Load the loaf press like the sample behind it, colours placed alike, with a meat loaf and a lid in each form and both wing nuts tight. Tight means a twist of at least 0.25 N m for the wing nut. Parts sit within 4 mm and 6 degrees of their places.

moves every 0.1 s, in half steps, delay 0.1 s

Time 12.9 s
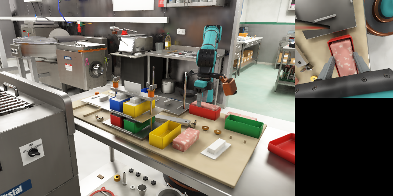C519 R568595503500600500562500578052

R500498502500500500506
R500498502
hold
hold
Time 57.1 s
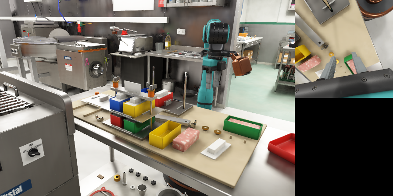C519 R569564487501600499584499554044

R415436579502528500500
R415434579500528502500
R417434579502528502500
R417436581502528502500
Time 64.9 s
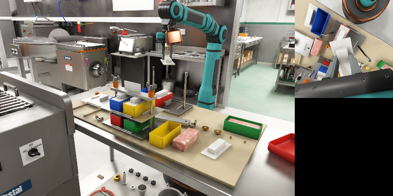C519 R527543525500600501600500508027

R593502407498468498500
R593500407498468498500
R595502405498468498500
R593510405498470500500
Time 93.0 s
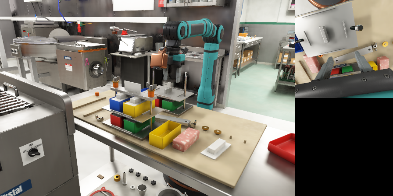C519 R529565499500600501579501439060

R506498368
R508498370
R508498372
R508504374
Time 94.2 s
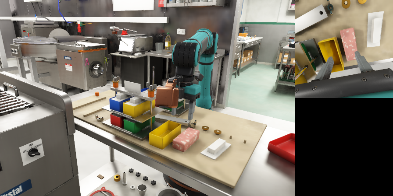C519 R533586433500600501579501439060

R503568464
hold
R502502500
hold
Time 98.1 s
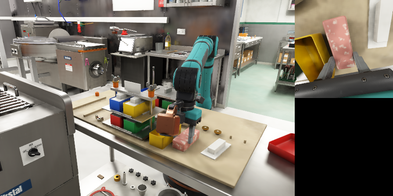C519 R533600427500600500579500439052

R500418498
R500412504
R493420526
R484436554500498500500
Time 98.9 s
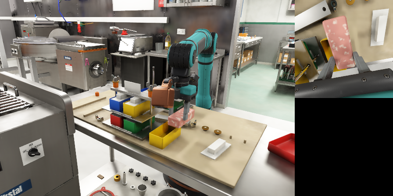C519 R528584441500600499580500440052

hold
hold
hold
R472498487
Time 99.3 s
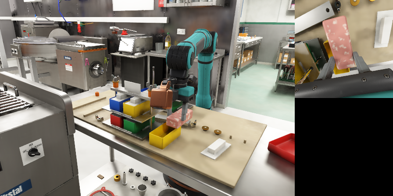C519 R528585442500600500580500440052

R443502474502498498500
R423508462
R425508464
R453508477
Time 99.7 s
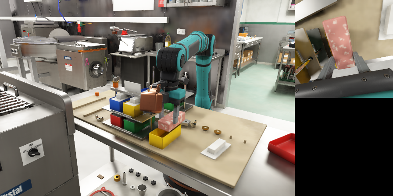C519 R516586435501600501580500441052

R480512491
R498518500
R502526504
R500532502
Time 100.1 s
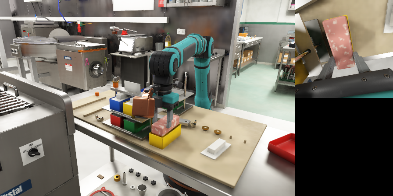C519 R513590434500600501580500441052

R500534502
R500522502
hold
hold
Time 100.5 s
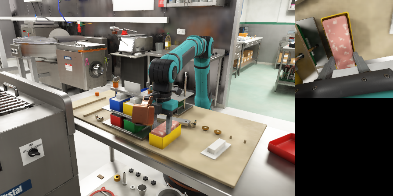C519 R513596434501600501580500441052

hold
R502496500
R500496498
hold
R500496500500500500514
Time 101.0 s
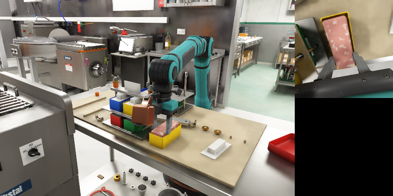C519 R513596434500600501580500441052

R502496500500500500506
hold
hold
hold
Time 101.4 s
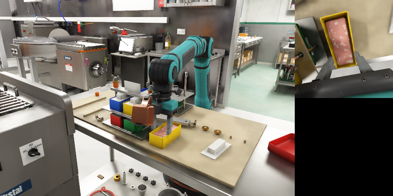C519 R513595434501600501580500441058

R502498502
hold
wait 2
R502464502
R502432500
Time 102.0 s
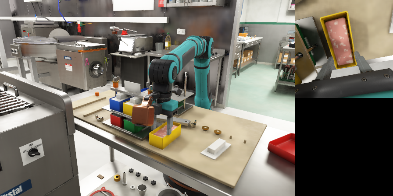C519 R513594434501600501580500441058

R502408502
R502410502
R502410502
R506414500
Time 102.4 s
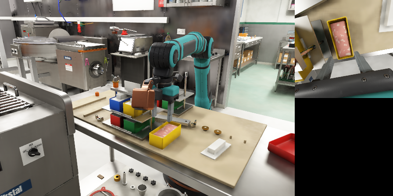C519 R513580434501600501580500441058

R536434491500504500500
R571464478500506500500
R599506467500508500500
R609540461500510500500
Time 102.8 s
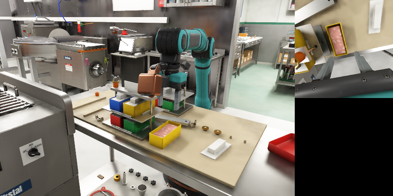C519 R523570430500600500578500438058

R611560459500510500500
R609564459500510500486
R605568461500508500500
R599572463498508500500
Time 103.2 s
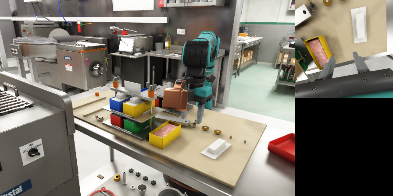C519 R541581423500600501575501434044

R589582467498508500500
R579584474498508500500
R550560486
R522528495
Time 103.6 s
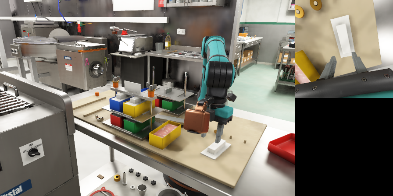C519 R558597417500600501571501430044

R504502500
hold
hold
R498508500
R496520500
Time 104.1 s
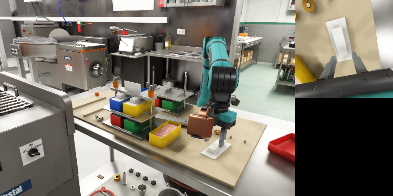C519 R559598417500600500571500430044

R496534500
R498538502
R500526502
R500512502
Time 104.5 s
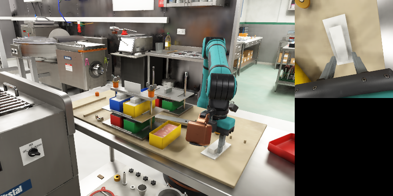C519 R558605416500600500571500430044

R500500502
R500498502500500500460
R500496502500500500460
R500496502500500500465
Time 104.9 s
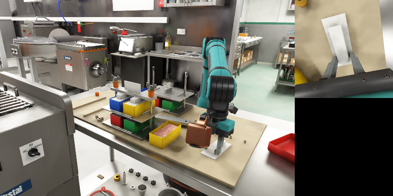C519 R558605417500600500571500430028

hold
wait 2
R498486502
R494470504
R472442513500498500500
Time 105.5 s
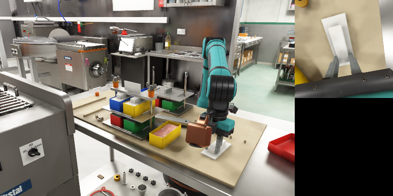C519 R558604417500600500571500430027

R447418528500494500500
R419414539500492500500
R402424547500492500500
R394440549500492500500
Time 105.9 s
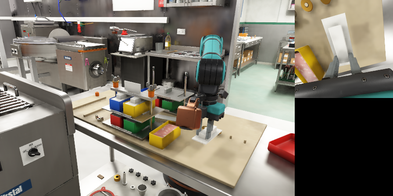C519 R545590422500600500574500433027

R392454551500490500500
R394486551500490500500
R402518549502490500500
R435526532
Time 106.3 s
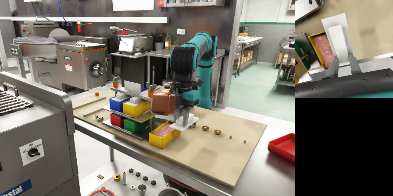C519 R525586431501600500578499438027

R472512515
R496498504
hold
hold
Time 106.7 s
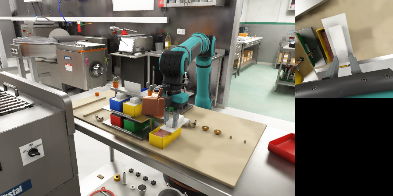C519 R522588433500600501579500439027

R468508505498500500500
R438518506
R440522506
R472520503
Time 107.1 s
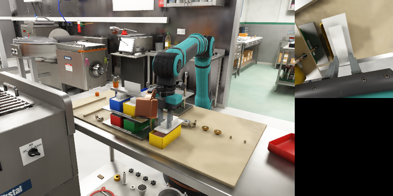C519 R513591434501600500579499438027

R496520504
R502520502
R502514502
hold
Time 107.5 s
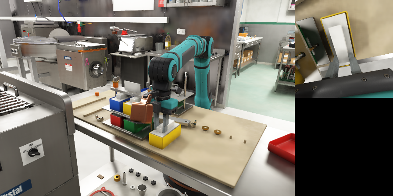C519 R512595434500600500579500439027

hold
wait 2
R502500500500500500540
R502500500500500500540
R502500500500500500539
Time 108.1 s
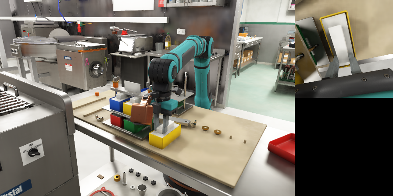C519 R513595434500600500579500439044

R500496502
hold
hold
R502478502
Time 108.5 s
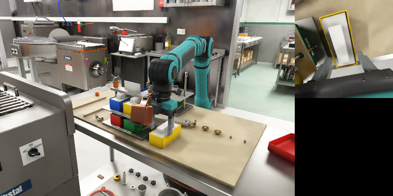C519 R512595434500600500579500439072

R502444502
R504410502
R502394502
R502390502
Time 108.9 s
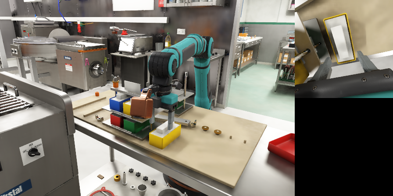C519 R513584434500600500579500439072

R502388500
R502386500
R500386500
R506394512
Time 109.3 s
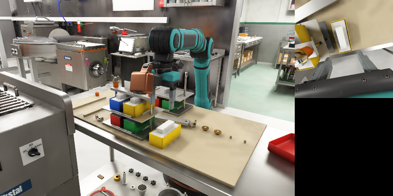C519 R513564434500600500579500439072

R517404529
R536428551
R554458572500498500500
R560500578
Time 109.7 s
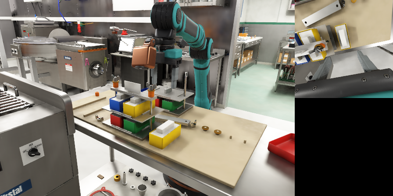C519 R515549438500600500579500439072

R552538568
R535570543
R517586521
R508592506
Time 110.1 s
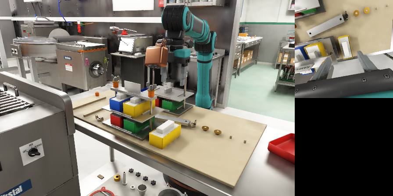C519 R525556450500600500579500439072

R504592502
R504582502
R504562502
R502552502
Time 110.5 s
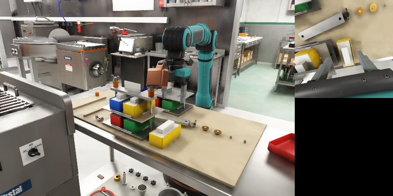C519 R525573451500600500579500439072

R502560502
R502574502
R502582502
R502570502
